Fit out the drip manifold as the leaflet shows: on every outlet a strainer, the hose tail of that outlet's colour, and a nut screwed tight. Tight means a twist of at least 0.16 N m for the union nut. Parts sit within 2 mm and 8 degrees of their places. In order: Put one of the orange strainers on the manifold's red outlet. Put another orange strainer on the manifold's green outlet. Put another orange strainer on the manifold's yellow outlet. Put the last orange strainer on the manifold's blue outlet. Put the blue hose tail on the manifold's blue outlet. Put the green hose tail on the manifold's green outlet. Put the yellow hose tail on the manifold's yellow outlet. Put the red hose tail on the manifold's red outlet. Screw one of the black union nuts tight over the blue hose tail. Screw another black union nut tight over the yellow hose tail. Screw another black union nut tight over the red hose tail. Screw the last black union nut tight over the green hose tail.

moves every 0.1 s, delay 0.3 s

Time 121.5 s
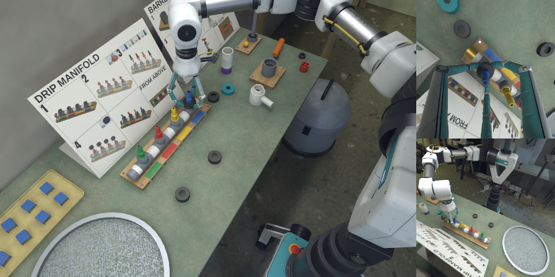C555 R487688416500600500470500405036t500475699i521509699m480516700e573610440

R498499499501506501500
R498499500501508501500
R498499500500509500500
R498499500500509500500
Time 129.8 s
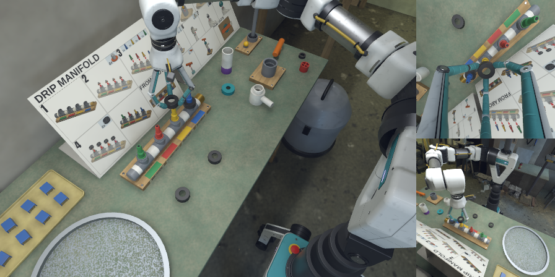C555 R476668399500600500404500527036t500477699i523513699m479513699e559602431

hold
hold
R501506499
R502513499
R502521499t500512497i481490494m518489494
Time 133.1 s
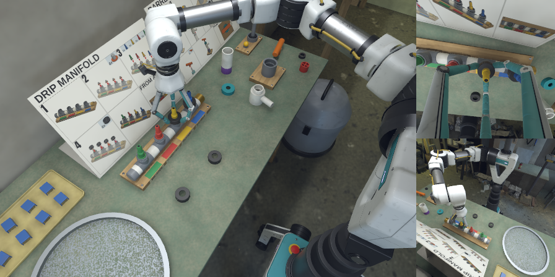C555 R476686399500600500586500550036t500477699i522513699m479513699e559610431

R501500499500575500500
R501500499500575500500i481491494m518489494
R501500499500575500500
R501500498500575500500e500497500
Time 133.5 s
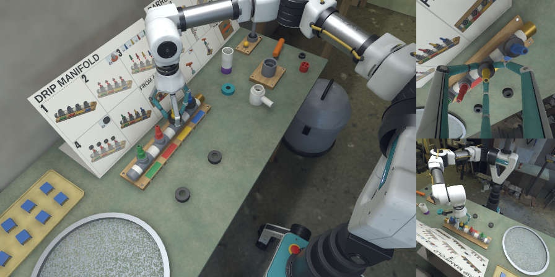C555 R476686399500600500594500466036t500476699i523512699m480513699e558609431

R501500498500575500500
R501500498500574500500
R501500498500574500500
R500500498500575500500
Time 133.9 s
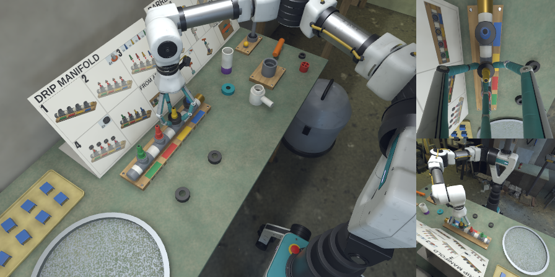C555 R476687399500600500535500406036t500476699i522512699m479512699e559608431

R500500498500571500500
R500500498500551500500
R500500498500528500500
hold
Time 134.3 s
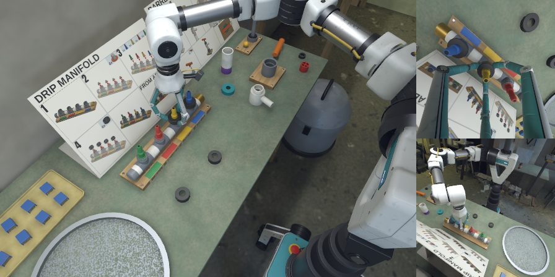C555 R476687399500600500452500412036t500476699i522512699m479512699e559607431

hold
hold
hold
R500499499
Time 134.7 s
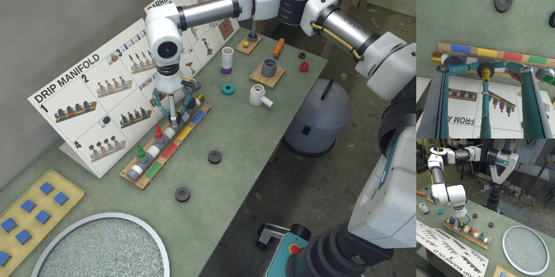C555 R476687399500600500418500442036t500476699i522512699m479512699e559607431

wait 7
R500499498500499500500t500509498i487494496m513493496
R500500497500496500500t500503499i496498499m504498499
R500500497500488500500t500499500i501500500m499500500
R500500497500477500500t500499500i501501500m499501500
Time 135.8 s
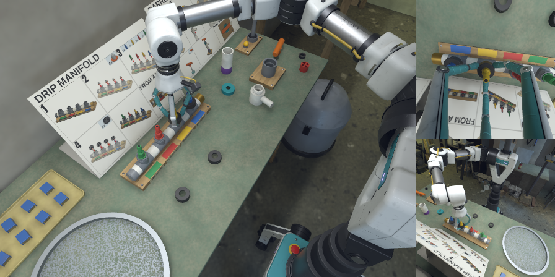C555 R476687399500600500418500442036t500476699i522512699m479512699e559607431

R500500498500459500500t500499500i502501500m499502500
R500499499500442500500t500498500i503501500m499502500
R500499499500431500500t500497500i503501500m498502500
R500499499500427500500
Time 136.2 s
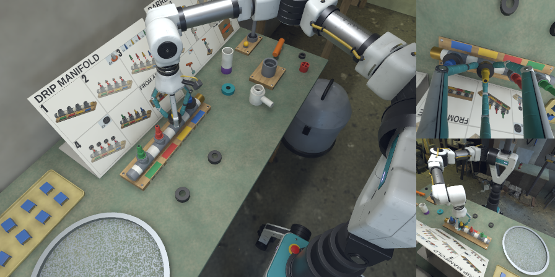C555 R476687399500600500429500430040t500473699i523513699m477512699e558607431

R501499499501426500500m498501500
R501499499501425500500i500501500
R501498498500425500500
R500498498500425500500e500501500
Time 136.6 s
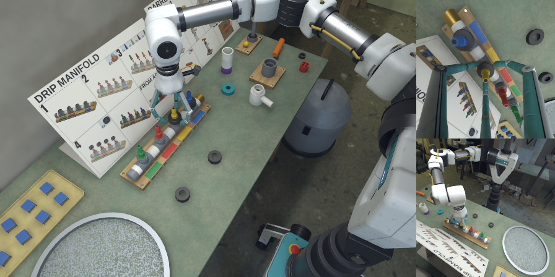C555 R476687399500600500499500400047t500470700i526514699m475515699e558608431

R500499499500425500500t500499500
R500499499500425500500
R501499499500425500500
R501499499500425500500
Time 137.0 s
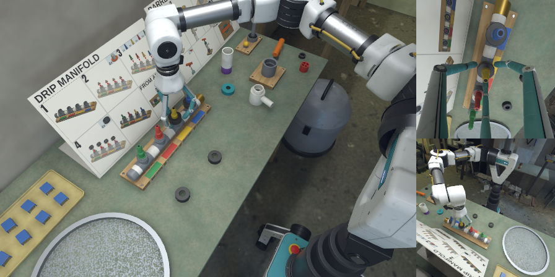C555 R476687399500600500575500434047t500470700i526515699m474515699e559609431

R501499499500425500500
R500499498500425500500
R500499498500425500500
R500499498500425500500
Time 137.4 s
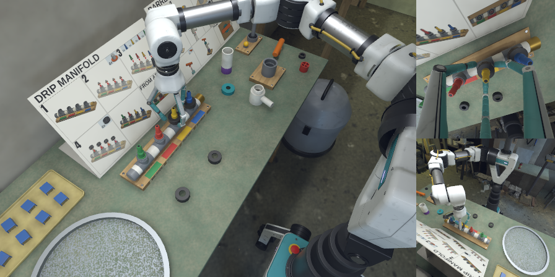C555 R476687399500600500600500504048t500469700i526515699m474515699e559610432

R501499499500425500500e502499501
R501499499500425500500
R501498499500425500500
R500498499500425500500
